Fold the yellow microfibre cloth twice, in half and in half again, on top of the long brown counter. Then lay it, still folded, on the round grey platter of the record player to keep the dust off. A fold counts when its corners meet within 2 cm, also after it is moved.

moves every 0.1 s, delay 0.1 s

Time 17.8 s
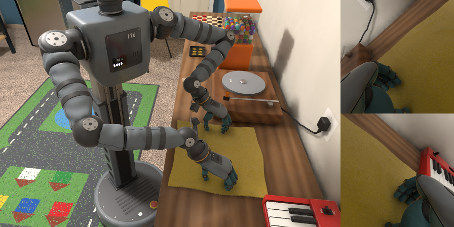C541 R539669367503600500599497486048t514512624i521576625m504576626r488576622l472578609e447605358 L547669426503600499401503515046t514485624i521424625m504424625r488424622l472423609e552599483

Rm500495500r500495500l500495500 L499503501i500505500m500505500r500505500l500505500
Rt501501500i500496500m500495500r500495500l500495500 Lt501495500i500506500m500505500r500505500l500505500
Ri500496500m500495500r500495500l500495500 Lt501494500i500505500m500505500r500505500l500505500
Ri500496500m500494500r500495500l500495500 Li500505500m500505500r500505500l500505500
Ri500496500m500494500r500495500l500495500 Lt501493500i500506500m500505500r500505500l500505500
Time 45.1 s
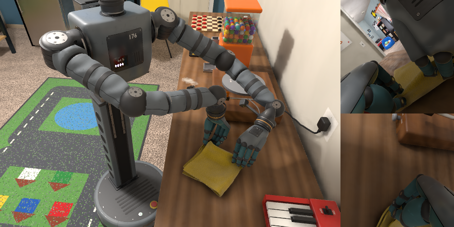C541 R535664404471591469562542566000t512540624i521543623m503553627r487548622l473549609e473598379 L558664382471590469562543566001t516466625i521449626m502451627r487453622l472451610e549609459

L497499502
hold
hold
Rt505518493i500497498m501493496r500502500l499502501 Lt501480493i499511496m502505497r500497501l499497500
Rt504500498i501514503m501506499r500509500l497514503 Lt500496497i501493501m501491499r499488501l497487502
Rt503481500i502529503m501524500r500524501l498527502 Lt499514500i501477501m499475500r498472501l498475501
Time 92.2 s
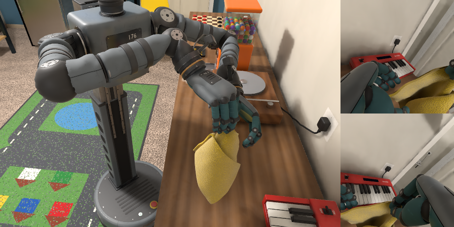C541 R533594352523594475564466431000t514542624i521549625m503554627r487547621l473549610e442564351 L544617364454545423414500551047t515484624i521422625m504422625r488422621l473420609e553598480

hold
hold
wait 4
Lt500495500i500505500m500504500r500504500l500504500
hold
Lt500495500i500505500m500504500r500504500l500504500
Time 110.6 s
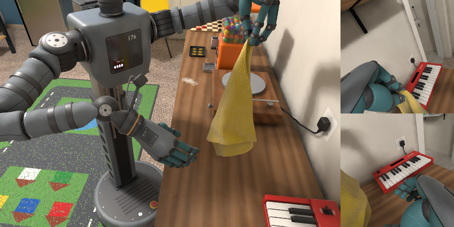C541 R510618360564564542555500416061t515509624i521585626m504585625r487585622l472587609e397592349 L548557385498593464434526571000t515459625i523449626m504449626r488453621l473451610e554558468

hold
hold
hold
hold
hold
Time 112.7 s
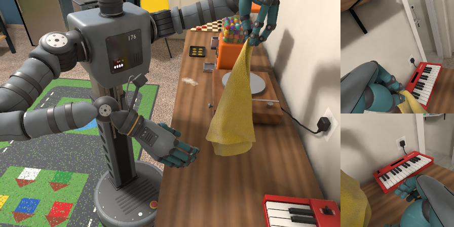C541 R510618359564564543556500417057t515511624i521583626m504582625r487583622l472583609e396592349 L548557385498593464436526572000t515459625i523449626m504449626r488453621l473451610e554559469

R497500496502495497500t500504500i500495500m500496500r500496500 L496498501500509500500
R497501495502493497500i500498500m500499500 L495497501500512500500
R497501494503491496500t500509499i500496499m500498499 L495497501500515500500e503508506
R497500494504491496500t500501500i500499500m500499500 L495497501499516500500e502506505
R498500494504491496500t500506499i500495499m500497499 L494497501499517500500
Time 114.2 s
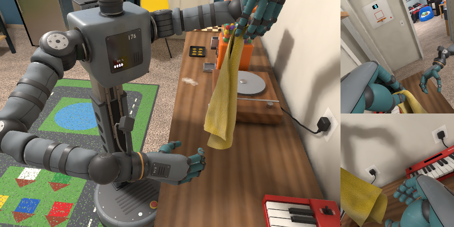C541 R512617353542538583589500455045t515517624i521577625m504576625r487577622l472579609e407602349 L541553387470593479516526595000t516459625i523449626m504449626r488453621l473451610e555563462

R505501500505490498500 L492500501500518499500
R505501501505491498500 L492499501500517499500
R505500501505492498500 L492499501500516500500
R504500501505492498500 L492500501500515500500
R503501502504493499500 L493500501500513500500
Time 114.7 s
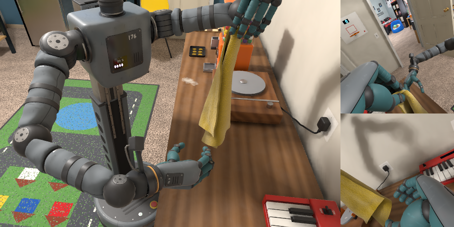C541 R515617353528528592596500471045t515517624i521577625m504576625r487577622l472579609e420605350 L538553387465593490545526585000t516459625i523448626m504450626r488453621l473451610e553562453

R503500502503494499500 L494500501500511500500
R502500502503495499500 L494500501500509500500
R501500503502496499500 L494501501500507500500
R499500503502497499500 L495501501500505499500
R498500502501498500500 L495501501500504499500
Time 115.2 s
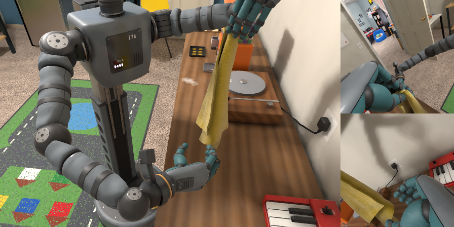C541 R518617354518522596598500482045t515517624i521577625m504576625r487577622l472579609e429605351 L537553388464593496560527576000t516459625i523448626m504450626r488453621l473451610e552561448

R498500502
R498500502500500500500
R497500502
hold
hold
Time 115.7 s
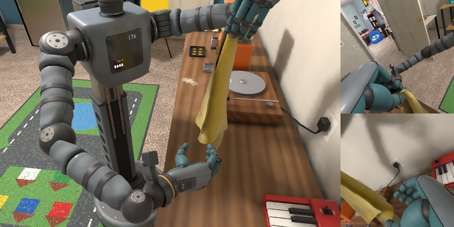C541 R518617354517521596599500483045t515517624i521577625m504576625r487577622l472579609e430604351 L536553388464593497562526574000t516459625i523448626m504450626r488453621l473451610e551561447

hold
hold
hold
hold
hold
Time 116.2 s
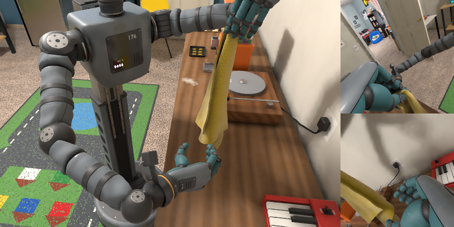C541 R518617354517521596599500483045t515517624i521577625m504576625r487577622l472579609e430604351 L536553388464593497562526574000t516459625i523448626m504450626r488453621l473451610e551561447

hold
hold
hold
hold
hold
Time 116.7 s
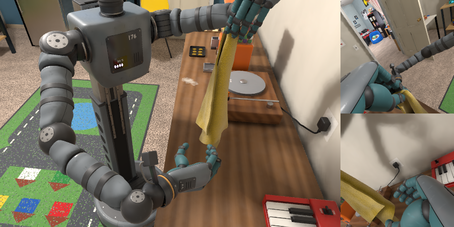C541 R518617354517521596599500483045t515517624i521577625m504576625r487577622l472579609e430604351 L536553388464593497562526574000t516459625i523448626m504450626r488453621l473451610e551561447

hold
hold
hold
hold
hold
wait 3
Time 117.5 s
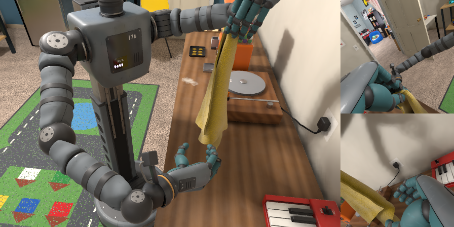C541 R518617354517521596599500483045t515517624i521577625m504576625r487577622l472579609e430604351 L536553388464593497562526574000t516459625i523448626m504450626r488453621l473451610e551561447

hold
hold
hold
hold
R500498508t500504500i500496500m500497500r500496500l500495500
R503497514t500505500i500495500m500496500r500495500l500494500
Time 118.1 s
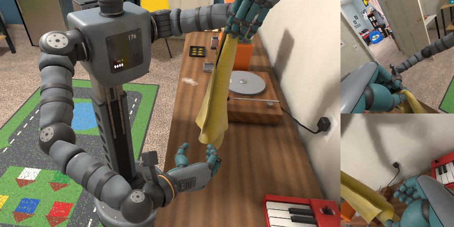C541 R518617354517521596598500483045t515517624i521577625m504576625r487577622l472579609e430604351 L536553388464593497562526574000t516459625i523448626m504450626r488453621l473451610e551561447

R504497519m500496500r500495500l500494500
R505497523t500504500i500495500m500496500r500495500l500495500
R504499526t500503500i500496500m500496500r500496500
R503500527t500503500
R503501526t500501500i500499500m500500501
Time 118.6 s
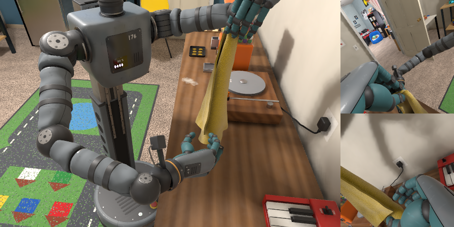C541 R522616367517521596599500483031t515524624i521569625m504569625r487569622l472571609e427607351 L536553388464593497562526574000t516459625i523448626m504450626r488453621l473451610e551561447

R502503524t500507499i500497499m500499500
R500503518t499500500i501500500m500501500
R499502512t500506499i500497499m500498499
R498501506t500498501i500501501m500499500
Rt500504500i500499500r500495500l500496500
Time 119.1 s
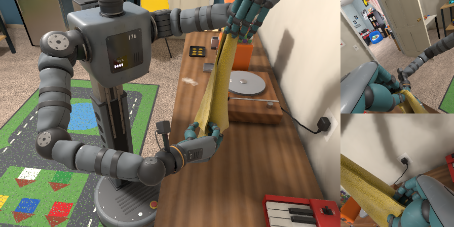C541 R524617375517521596599500483025t515528624i521567625m504569625r487569622l472571609e426610352 L536553388464593497562526574000t516459625i523448626m504450626r488453621l473451610e551561447

Rt500497501i500501501r500500499l501500500
Rr500501500
Rl500502500
Rl500501500
hold
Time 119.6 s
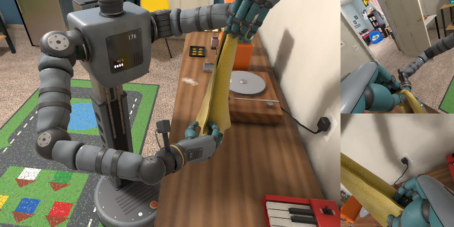C541 R524617375517521596599500483028t515526625i521568626m504568625r487569622l473570609e425610352 L536553388464593497562526574000t516459625i523448626m504450626r488453621l473451610e551561447

hold
hold
hold
hold
hold
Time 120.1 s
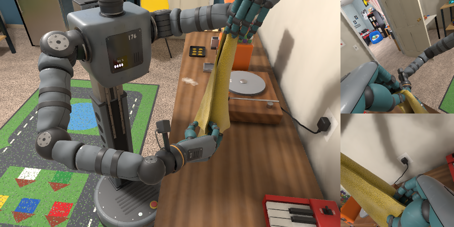C541 R524617375517521596599500483028t515525625i521568626m504568625r487569622l473570609e425610352 L536553388464593497562526574000t516459625i523448626m504450626r488453621l473451610e551561447

hold
hold
hold
hold
hold
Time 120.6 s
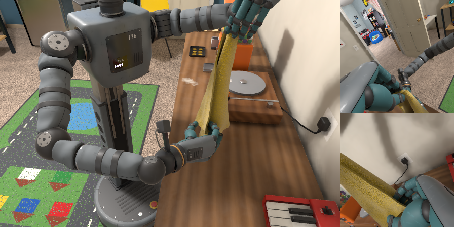C541 R524617375517521596599500483028t515525625i521568626m504568625r487569622l473570609e425610352 L536553388464593497562526574000t516459625i523448626m504450626r488453621l473451610e551561447

hold
hold
hold
hold
hold
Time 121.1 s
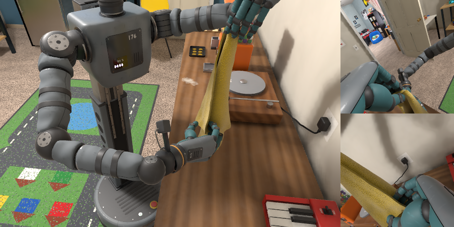C541 R524617375517521596599500483028t515525625i521568626m504568625r487569622l473570609e425610352 L536553388464593497562526574000t516459625i523448626m504450626r488453621l473451610e551561447

hold
hold
hold
hold
hold
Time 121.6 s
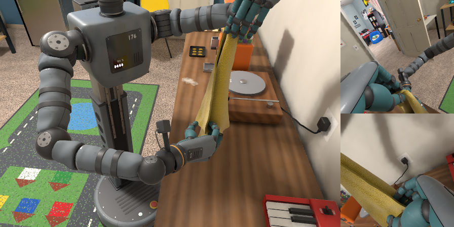C541 R524617375517521596599500483028t515525625i521568626m504568625r487569622l473571609e425610352 L536553388464593497562526574000t516459625i523448626m504450626r488453621l473451610e551561447

hold
hold
hold
hold
hold
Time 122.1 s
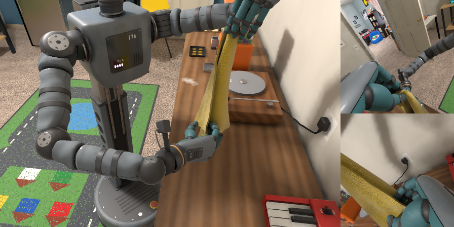C541 R524617375517521596599500483028t515525625i521568626m504568625r487569622l473570609e425610352 L536553388464593497562526574000t516459625i523448626m504450626r488453621l473451610e551561447

hold
hold
hold
hold
hold
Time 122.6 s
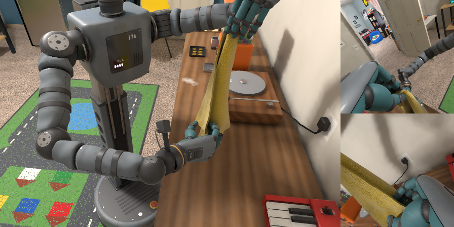C541 R524617375517521596599500483028t515525625i521568626m504568625r487569622l473571609e425610352 L536553388464593497562526574000t516459625i523448626m504450626r488453621l473451610e551561447

hold
Rt500504500i500496500m500497500r500496500l500497500
Rt500506500i500494500m500495500r500495500l500495500
Ri500494500r500494500
Rt500505500i500494500m500495500r500494500l500495500
Rt500505500i500494500m500495500r500494500l500495500
Rt500505500i500494500m500495500r500494500l500495500
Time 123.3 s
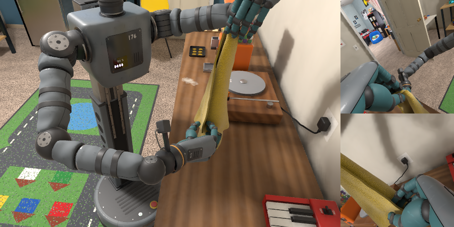C541 R524617375517521596599500483013t515533625i521559626m504561625r487561622l472563609e425610352 L536553388464593497562526574000t516459625i523448626m504450626r488453621l473451610e551561447

Rt500505500i500493500m500495500r500494500l500495500
Rt500505500i500493500m500495500r500494500l500495500
Rt500505500i500493499m500495500r500494500l500495500
Rt500506500i500493498m500495500r500494500l500495500
Rt500508499m500495500r500494500l500495500
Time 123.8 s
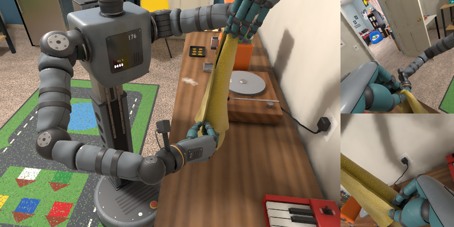C541 R524617375517521596599500483001t515537625i522553626m504554625r487551622l472556609e425610352 L536553388464593497562526574000t516459625i523448626m504450626r488453621l473451610e551561447

Rt500506499i499496499m500495500l500495500
Rt500503499m500494500l500495500
Rt500510497i499493498m500498499
Rt502521493i499488496m500496497
Rt503530487i498483493m501494495
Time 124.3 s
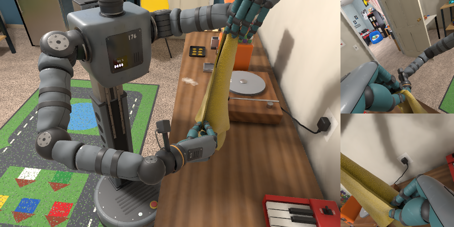C541 R524617375517521596599500483000t515538626i521552626m504551626r487547622l472549609e425610352 L536553388464593497562526574000t516459625i523448626m504450626r488453621l473451610e551561447

Rt503532486
Ri496483493m501492496
Ri492485494
hold
Ri496483493
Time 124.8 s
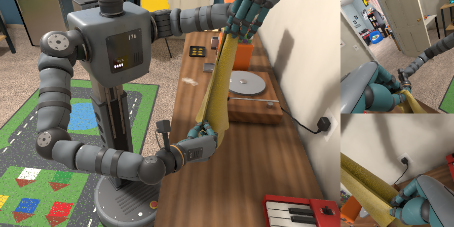C541 R524617375517521596599500483000t514541625i522551626m504551626r487547622l472549609e425610352 L536553388464593497562526574000t516459625i523448626m504450626r488453621l473451610e551561447

hold
hold
hold
hold
hold
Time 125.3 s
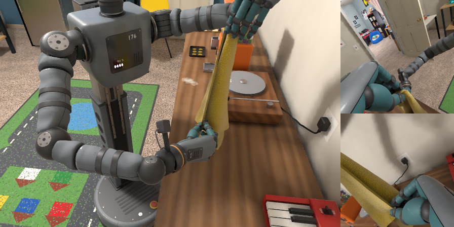C541 R524617375517521596599500483000t514541625i523551626m504551626r487547622l472549609e425610352 L536553388464593497562526574000t516459625i523448626m504450626r488453621l473451610e551561447

hold
hold
hold
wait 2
R495498499499501500500 L497500502501498500500
R492496496497501500500 L498499502501495500500e501497504
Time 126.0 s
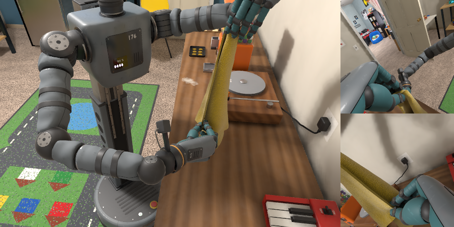C541 R523617375517522596598500482000t514541625i523551626m504551626r487547622l472549609e425609352 L536553388464593497561526575000t516459625i523448626m504450626r488453621l473451610e551561447

R489494492495502500500 L498499503501493499500
R487493491493503501500 L499500504502491498500
R484492489491504502500 L499500504502489498500
R482490488490505503500 L499500505502486499500
R480487488489506503500 L500502506503484499500
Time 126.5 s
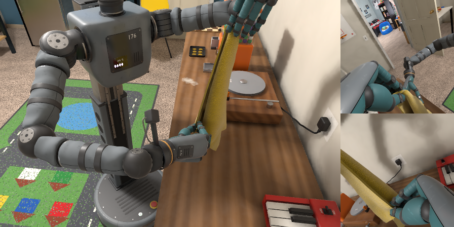C541 R517613369522536591597501476000t514541625i523551626m504551626r487547622l472549609e416603349 L537552389467594494546522586000t516459625i523448626m504450626r488453621l473451610e553560454

R480486488487507504500 L500503508504484498500
R480485489486507505500 L500504508504483498500
R479484490486507505500 L500505508504483499500
R480483492487507506500 L501506509505483499500
R481483493487507507500 L501507509505483499500
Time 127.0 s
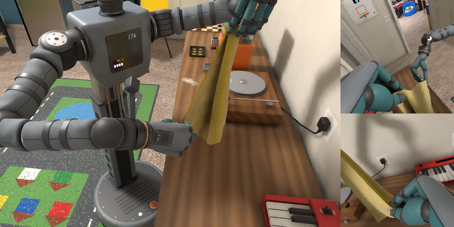C541 R507605363529560575593502462000t514541625i523551626m504552626r487547622l472549609e403590347 L539555394472596492516513598000t516459625i523448626m504449626r488453621l473451610e555561464

R481483494486507507500 L500509510505483500500
R482483496486507507500 L500510511505483500500
R483483498487507508500e503475497 L500511511505483500500
R484483499487507509500e506475498 L500512510505484500500
R485484500487508510500e512479497 L500514511504484500500e500505515
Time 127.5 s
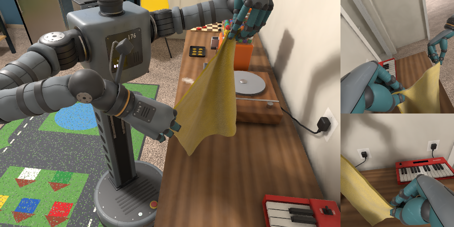C541 R498596360527581552586505449000t514541625i523551626m504552626r487547622l472549609e396576347 L541561399475596492484504599000t515459625i523448626m504449626r488453621l473451610e555562472

R486485502488508510500 L500516511504484501500e500505517
R488486504488507510500 L500517512505485502500e500507515
R489487506488506511500 L499519512505486502500e499507515
R490489507489506512500 L499521512504486502500e499509515
R491492509490507512500 L499522512504486502500
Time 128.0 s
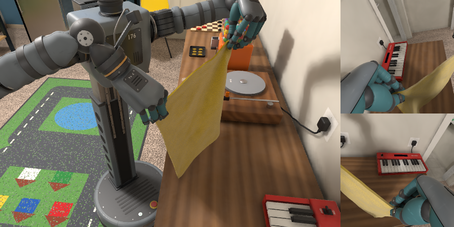C541 R492589361514595529576509436000t514541625i523551626m504552626r487547622l472549609e402565347 L542571406474596492456495590000t515459625i523448626m504449626r488453621l473451610e555565482

R492495509491506511500 L499523512504488502500
R493497509492505510500 L498523511504490502500
R494500509493504509500 L497522509503491501500
R495502509494503508500 L497520508503493501500
R495503508496503507500 L497518507502494502500
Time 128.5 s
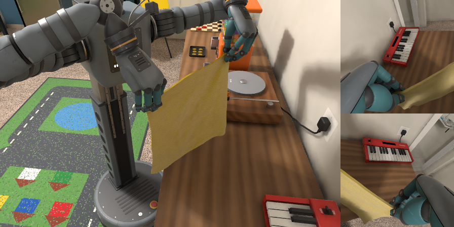C541 R489588365498599514567512427000t513541625i523551626m504552626r487547622l472549609e412556348 L542583411473596494440488579000t515459625i523448626m504449626r488453621l473451610e554569489

R495503507497503505500 L497516506501495501500
R496503505498502504500 L497513505501497501500
R496503504498501503500 L497508503
L498504501501499500500
L498501501
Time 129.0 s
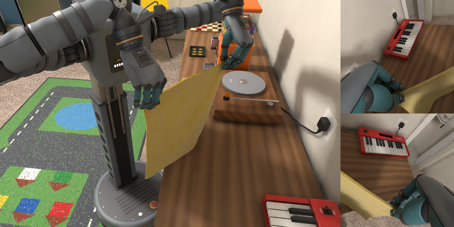C541 R488589368491599510564513424000t513541625i523551626m504552626r487547622l472549609e416553349 L542589413471596494436486575000t515459625i523448626m504448626r488453621l473451610e553571493

hold
hold
hold
hold
hold
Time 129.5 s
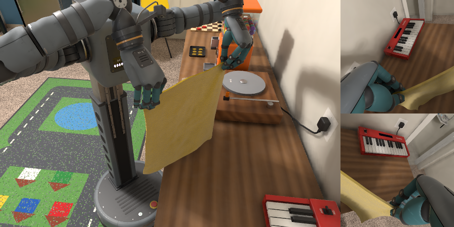C541 R488589368491599510564513424000t513541625i523551626m504552626r487547622l472549609e416554349 L542589414471596494436486575000t515459625i523448626m504448626r488453621l473451610e553571493

hold
hold
hold
hold
hold
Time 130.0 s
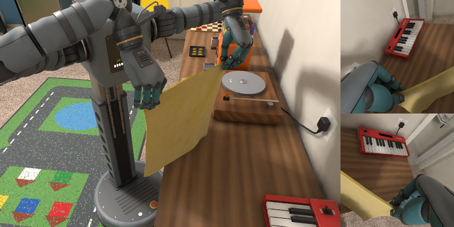C541 R488589368491599510564513424000t513541625i523551626m504552626r487547622l472549609e416554349 L542589414471596494436486575000t515459625i523448626m504448626r488453621l473451610e553571493

hold
hold
hold
hold
hold
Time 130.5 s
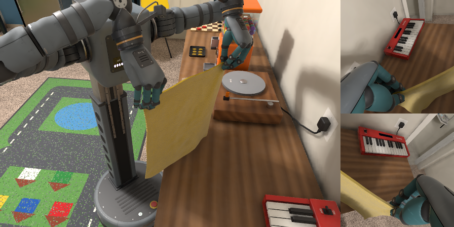C541 R488589368491599510564513424000t513541625i523551626m504552626r487547622l472549609e416554349 L542589414471596494436486575000t515459625i523448626m504448626r488453621l473451610e553571493

hold
hold
hold
hold
hold
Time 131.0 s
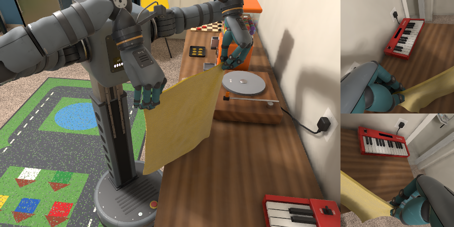C541 R488589368491599510564513424000t513541625i523551626m504552626r487547622l472549609e416554349 L542589414471596494436486575000t515459625i523448626m504448626r488453621l473451610e553571493

hold
hold
hold
hold
hold
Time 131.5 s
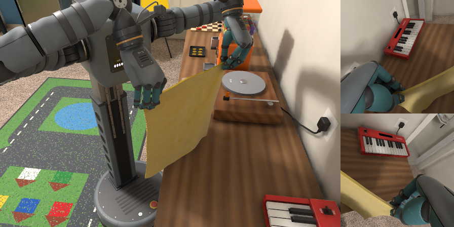C541 R488589368491599510564513424000t513541625i523551626m504552626r487547622l472549609e416554349 L542589414471596494436486575000t515459625i523448626m504448626r488453621l473451610e553571493

hold
hold
hold
hold
hold
hold
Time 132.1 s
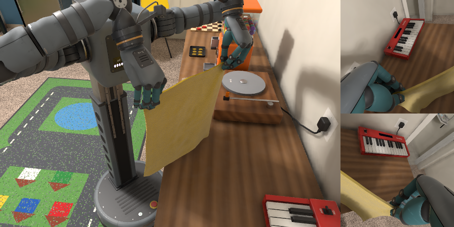C541 R488589368491599510564513424000t513541625i523551626m504552626r487547622l472549609e416554349 L542589414471596494436486575000t515459625i523448626m504448626r488453621l473451610e553571493

hold
hold
R501503497 L501502496
R505507493 L504506492
R509511489 L508510488
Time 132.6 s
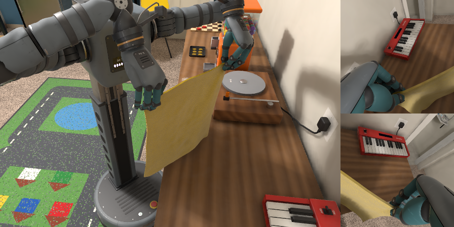C541 R489590366491599510564514424000t513541625i523551626m504552626r487547622l472549609e417554348 L543590412471596494436486575000t515459625i523448626m504448626r488453621l473451610e553572492

R512514485 L511513485
R514519482 L514517481499501499500
R516522480 L516522479
R517524479499500499500 L516524479499500499500
R517525479 L516525479498500499500
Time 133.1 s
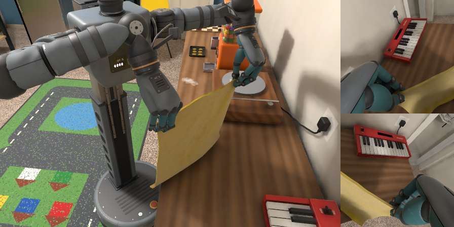C541 R499601356491599510564513424000t513541625i523551626m504552626r487547622l472549609e421561346 L552601401472596493436487576000t515459625i523448626m504448626r488453621l473451610e555575486

R516526480499500498500 L516525480
R515527481498500498500e519512500 L515525481498500498500
R515527481498500498500 L514526481e504507487
R515527482498500498500 L514527481498499498500
R514528482498500498500 L514526481498499498500
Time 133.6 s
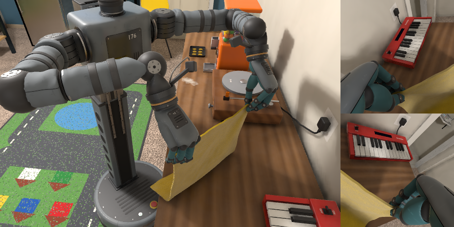C541 R509616344493599508564510424000t513541625i523551626m504552626r487547622l472549609e426568346 L562615390474596491436490576000t515459625i523448626m504448626r488453621l473451610e556579480

R513528482498500498500 L514528482498500498500
R513528483498500498500 L513528482497500498500
R513529484498500497500 L512528483497500498500
R511527486498500497500 L511526485498500498500
R509523487497500498500 L509523488498500498500
